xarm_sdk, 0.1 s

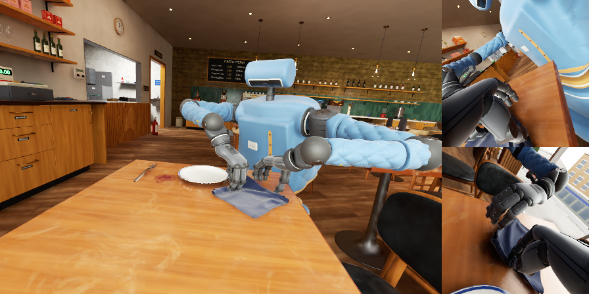R 523 165 17, 0 1 -100, -9 100 1, 0, tips 15 40 124, 24 53 125, 6 53 125, -13 48 121. L 429 234 27, -7 -30 -95, 23 92 -30, 56, tips 17 -10 123, 27 -83 125, 6 -83 124, -16 -83 121. Camera 991 597 279, -66 -72 -21, -75 66 7
right.set_servo_cartesian([522.6, 165.4, 17.4, 179.4, 0.1, -175.0])
right.set_gripper_position(0)
right.move_thumb(15.5, 39.9, 124.0)
right.move_index(24.0, 53.2, 125.3)
right.move_middle(5.6, 53.3, 125.1)
right.move_ring(-12.6, 47.8, 120.5)
left.set_servo_cartesian([429.0, 234.4, 27.3, -162.3, 0.4, 166.2])
left.set_gripper_position(495)
left.move_thumb(16.7, -10.5, 123.3)
left.move_index(26.8, -82.7, 124.6)
left.move_middle(5.6, -83.0, 124.4)
left.move_ring(-15.8, -82.9, 120.9)

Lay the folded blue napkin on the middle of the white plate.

right.set_servo_cartesian([522.7, 164.4, 17.9, 179.5, 0.0, -175.0])
right.move_thumb(20.6, 69.6, 110.6)
right.move_index(22.2, 36.3, 117.9)
right.move_middle(5.6, 43.2, 120.4)
right.move_ring(-13.1, 47.6, 120.4)
left.set_servo_cartesian([429.0, 234.2, 23.9, -161.8, 0.3, 166.2])
left.set_gripper_position(518)
left.move_thumb(15.8, -8.1, 123.2)
left.move_index(26.4, -83.0, 124.6)
left.move_middle(5.6, -83.2, 124.4)
left.move_ring(-16.2, -83.1, 120.9)
